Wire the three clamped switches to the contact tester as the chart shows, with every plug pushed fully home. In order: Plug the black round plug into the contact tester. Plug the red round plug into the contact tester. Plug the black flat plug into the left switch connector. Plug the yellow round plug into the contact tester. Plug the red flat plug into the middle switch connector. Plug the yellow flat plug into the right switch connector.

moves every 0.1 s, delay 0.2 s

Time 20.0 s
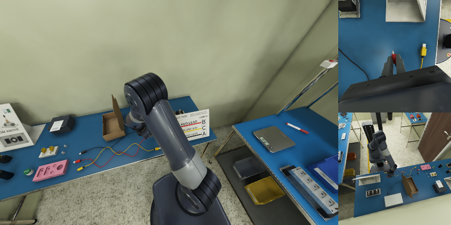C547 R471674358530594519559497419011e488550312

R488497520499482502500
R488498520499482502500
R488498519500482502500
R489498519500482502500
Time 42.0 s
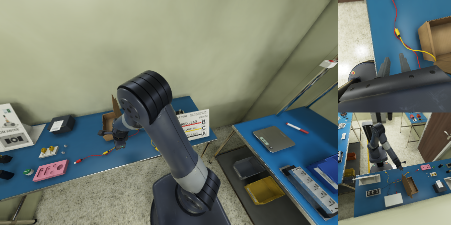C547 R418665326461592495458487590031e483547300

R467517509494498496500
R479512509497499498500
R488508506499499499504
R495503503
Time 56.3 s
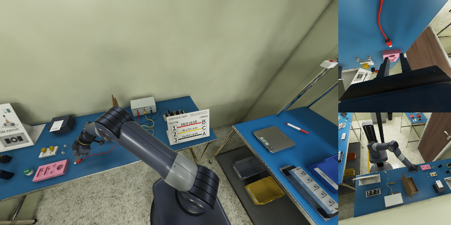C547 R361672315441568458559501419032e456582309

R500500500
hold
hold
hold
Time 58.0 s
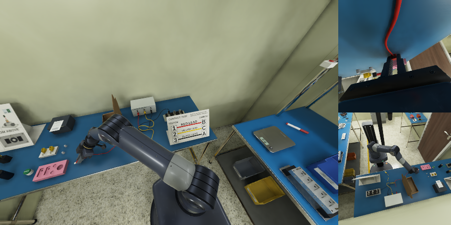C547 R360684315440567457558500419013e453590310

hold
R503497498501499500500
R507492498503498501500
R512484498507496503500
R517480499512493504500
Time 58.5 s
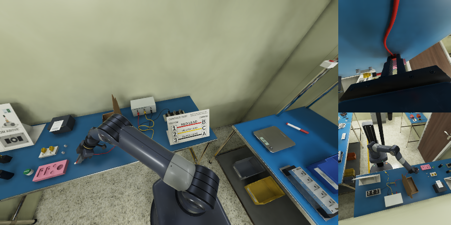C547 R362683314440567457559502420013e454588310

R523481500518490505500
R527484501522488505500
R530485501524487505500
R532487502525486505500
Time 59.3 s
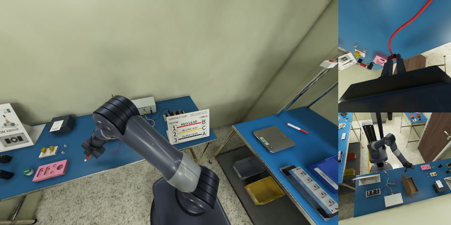C547 R386670316441578481578551464013e469559302

R544492512522481503500
R544493512521480503500
R545493515519478503500
R547493518517476502500
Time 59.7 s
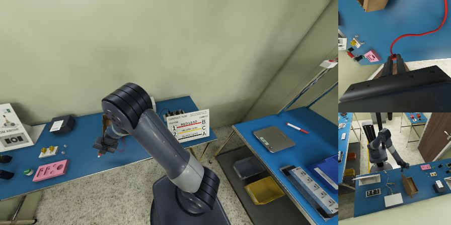C547 R405667321441580491580560506013e480550302

R546493522516476502500
R544492525516475503500
R540491530515475501500
R536490537515475499500
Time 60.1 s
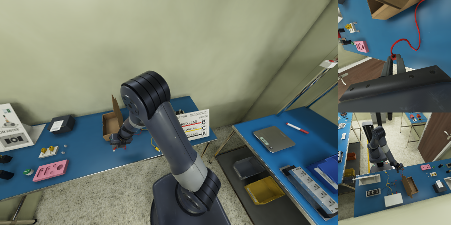C547 R424663330441580490567556548013e492544306

R532489545515475498500
R530490550514475497500
R528491551514475497500
R528491552514475499500
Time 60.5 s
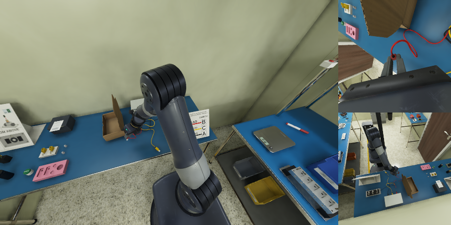C547 R439659349447584486543541581013e500544313

R531492550512476502500
R535492549512477505500
R540492546512478507500
R545493543512480509500
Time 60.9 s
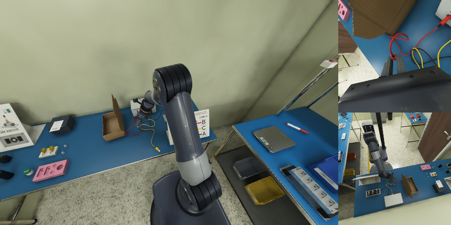C547 R453656371451585484509524597013e507549323

R546495539510483510500
R546496535508486509500
R549495531506490508500
R553495528504494507500
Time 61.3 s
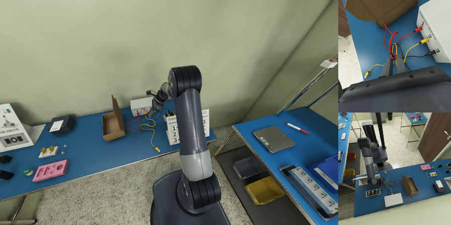C547 R472653388444581482480508598013e518554333

R554497524503497506500
R554500520502498505500
R549504519501498504500
R541509518
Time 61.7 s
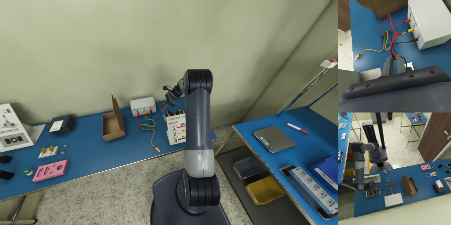C547 R496652400437576482473501596013e531561340

R533516517500500501500
R527520516
R518521513
R511519509501500500500
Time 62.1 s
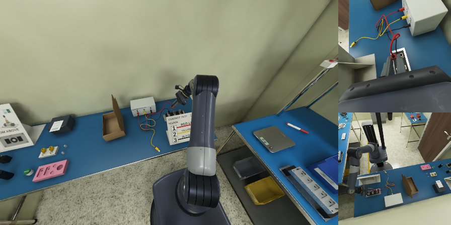C547 R511659408436574481472501596013e540571347

R505514505
R502509501
R500504500
hold
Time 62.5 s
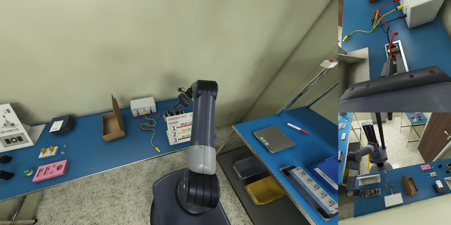C547 R515665410436574482472500596013e542577350

hold
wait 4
R499499498
hold
hold
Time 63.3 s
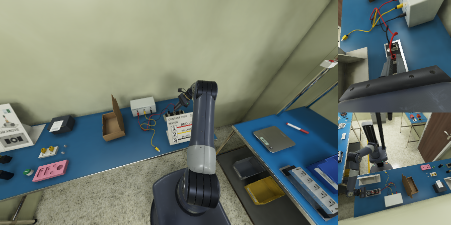C547 R514666411436574482472500596013e542577350

hold
R500500498
R501501496
R502502495
R503502496
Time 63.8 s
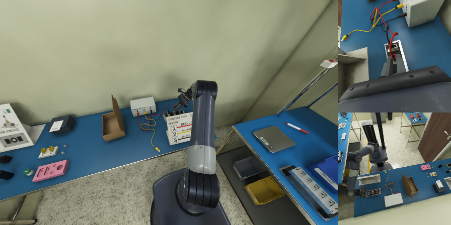C547 R514667410436574482472500596013e542577350

R502503497
R501505498
R500506499
R500505500
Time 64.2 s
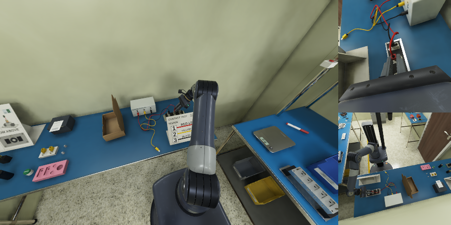C547 R515668409436574482472500596013e542577350

R501506500
R500509500
R500500500500500500500
R500500500500500499500
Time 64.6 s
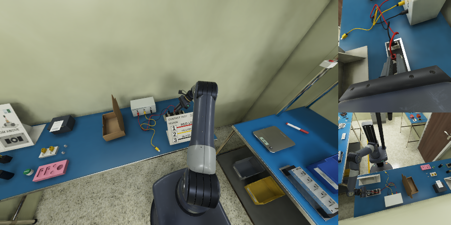C547 R515669409434573481472500596013e543579351

R500500499
hold
hold
hold
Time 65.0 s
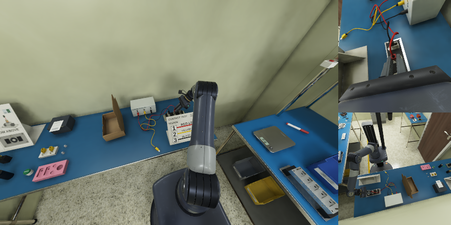C547 R515669409435574481472500596013e542578351

R501499499500500499500
R501497499
R501496499
R501496499
R500498500
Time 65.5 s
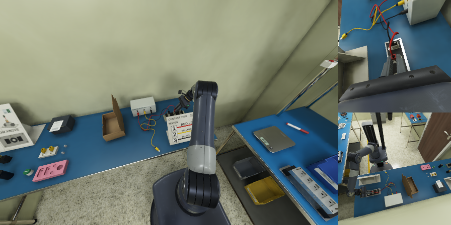C547 R515668409436574481472500596013e542578350

R499501500
R499503499
R500504499
R501504499
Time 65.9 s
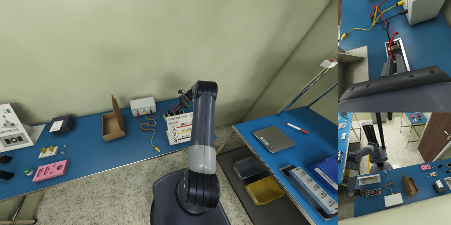C547 R515669409436574481472500596013e542578350

R501505498
R501506498
R501506498
R500507498
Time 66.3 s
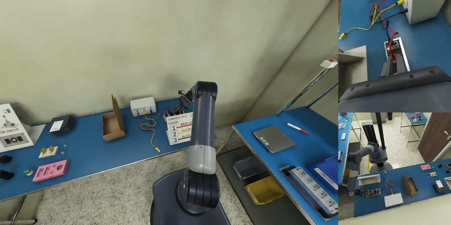C547 R515670409435574482473500596013e542579351

R500507498
R500506499
hold
hold
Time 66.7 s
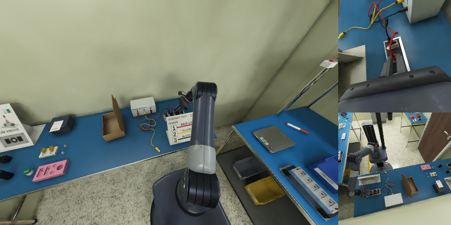C547 R515672410435574481472500596013e542580352

R500503498
R500500498500500499515
R500500498500500499511
hold
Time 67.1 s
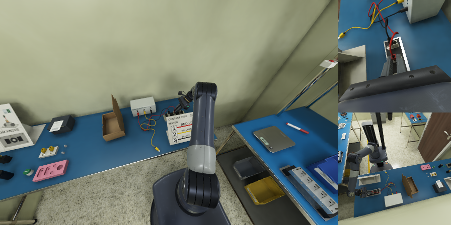C547 R515672409435574481472500596016e542580351

hold
R501498499
R504495500
R508491501
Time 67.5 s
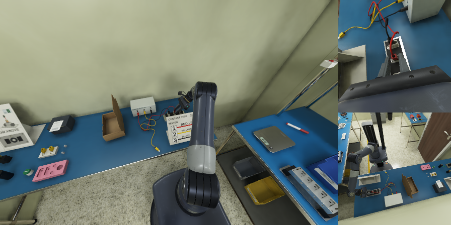C547 R515672409436574481472500596024e542580351

R511484502500500499504
R510477501
R502471496498501497500
R490468490496502494500
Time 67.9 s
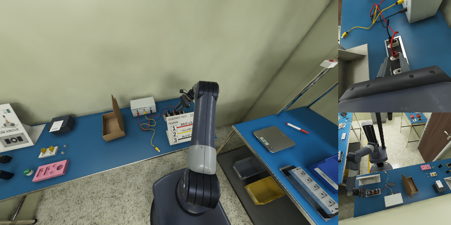C547 R519665410436575481473500596028e544577350

R474469483495503491500
R463474478493504488500
R455483475492505485503
R452491474491507483500
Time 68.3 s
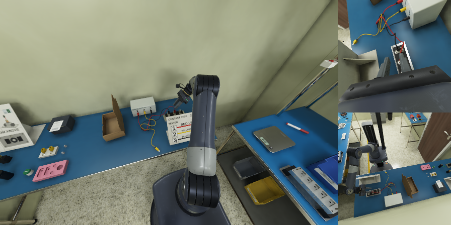C547 R509653404445581478478512597028e535564343

R451496472491508481495
R453500470491508480500
R458502468491508479500
R464503467492509478500
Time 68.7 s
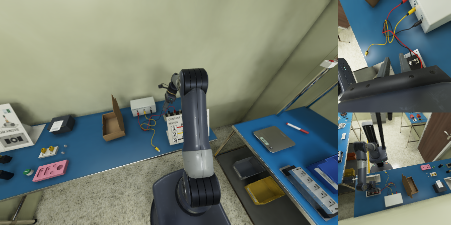C547 R488651392467590471495529596026e519557336

R471505465493510478500
R478507463494509478500
R484509461494509477500
R490510459495510477500
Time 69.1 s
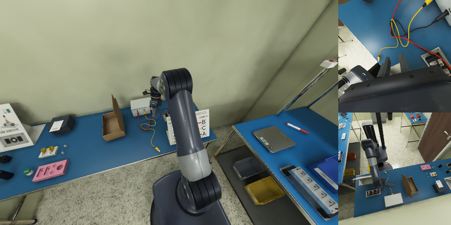C547 R474653377494593464519537591026e505555331

R498511458496510477500
R504511459497509477504
R509513459498508476500
R513514460499508476500
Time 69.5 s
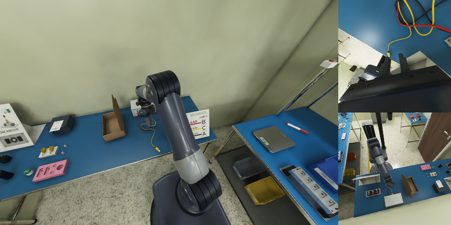C547 R472658359521588457545531584026e496556326

R517516461499508477500
R519519462500507478500
R518521467500506480500
R515520474501505484500
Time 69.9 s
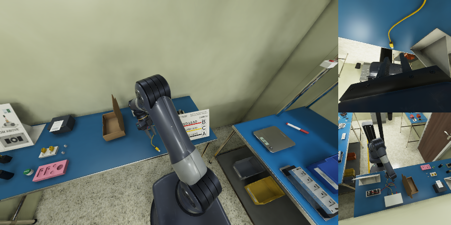C547 R479666342545575452562512578030e488559325

R510516484501503490505
R506509491500501495500
R503504496500500499497
R502501498500500500500
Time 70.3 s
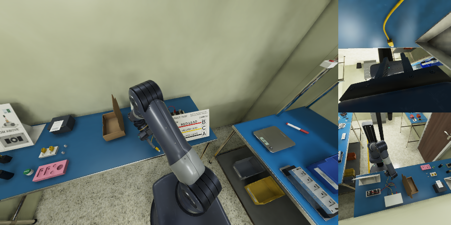C547 R483673334555567450567500574035e483564326

R501499499
hold
hold
hold
hold
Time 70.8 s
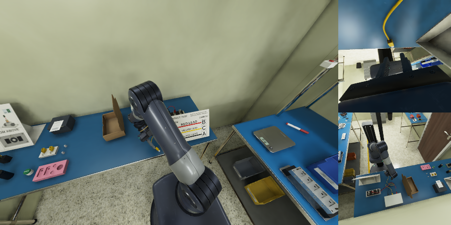C547 R483673334555567450567500574032e483565326

hold
R502500500
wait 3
R500507501500500500490
R499515501
R499520501
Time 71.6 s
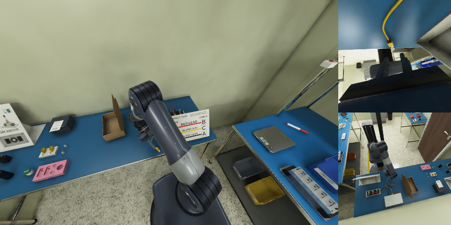C547 R483674334555567450567500574028e482566327

R499521501
R500517500
R501511499
R501505500
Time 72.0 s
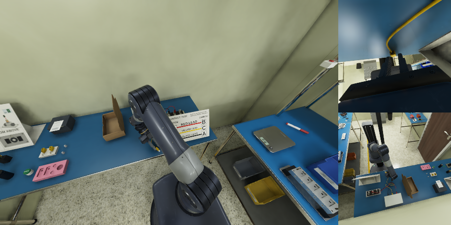C547 R483683334556567450567500574022e479572330

hold
hold
R500501500501500501478
hold
hold
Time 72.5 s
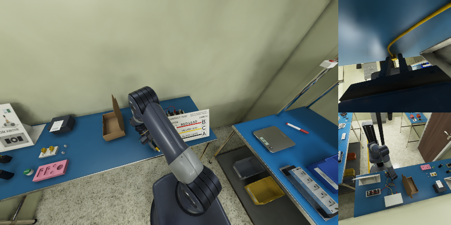C547 R483684334556567450567500574022e479573330

hold
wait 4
R502495501500500501500
R501488502500500502500
R499479507500499505500
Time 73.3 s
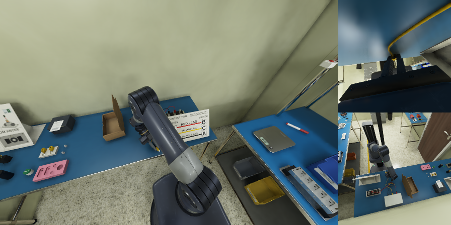C547 R483684334555567450567500574013e479572330

R496473512499498509500
R493471518499497513500
R491471523499495515500
R490473525500495516500
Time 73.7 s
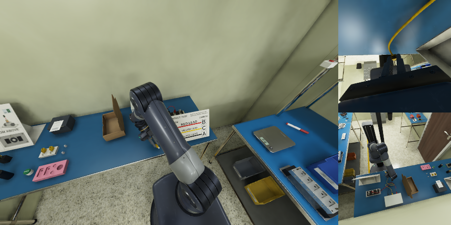C547 R481675339549572451565508576013e485564327

R491476526500495518500
R494482527500494518500
R497486528501494517500
R498489529502494517500
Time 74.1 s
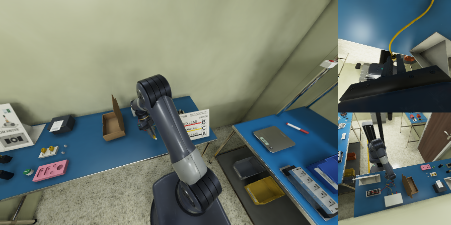C547 R477663350532583454554524581013e493557326

R499490529502494518500
R499491529502493518500
R501490528503493517500
R504491525503494517500
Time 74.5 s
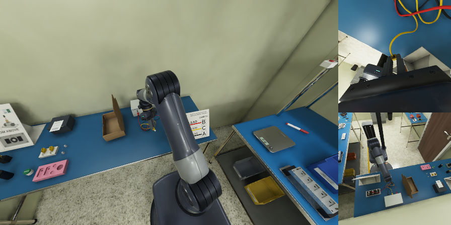C547 R475659363514590458538534586013e500555328

R509492524504493517500
R514495522504493517500
R517497520505494517500
R518498520505494516500
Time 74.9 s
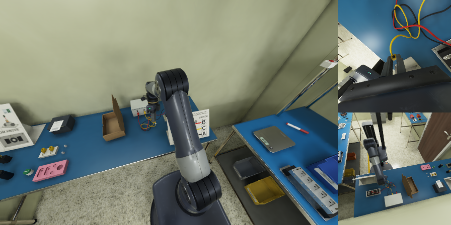C547 R478655374494593463519537591013e508554331

R518497520506493516500
R518497520506493516500
R518496520506494516500
R521497521507494516500
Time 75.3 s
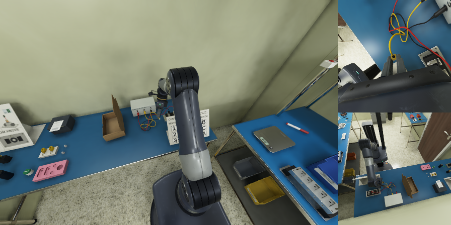C547 R485654384474591469501532595013e517555333

R526498521508494516500
R532499520508494516500
R536499519508494515500
R537499519508494515500
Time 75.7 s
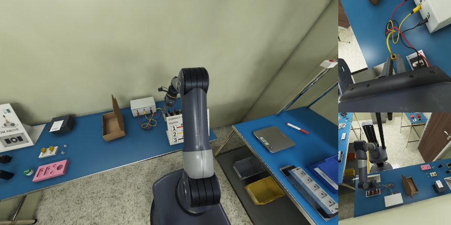C547 R496654393455586475485520597013e528558338

R536500520508495514500
R536504520507496511500
R535508520505497507500
R532512519502499504500
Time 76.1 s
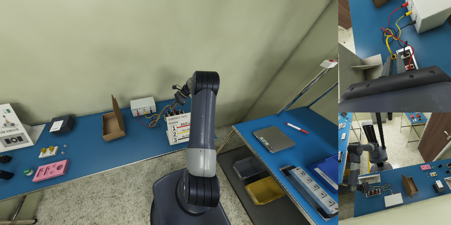C547 R511654402439577480474504597013e540565343

R529514517
R522517514
R514519511
R506515507
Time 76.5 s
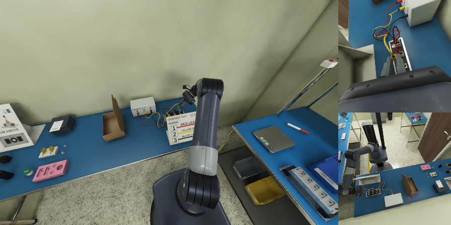C547 R525660410436574481473500596013e547577349

R502509502501500500500
hold
R500501499
hold
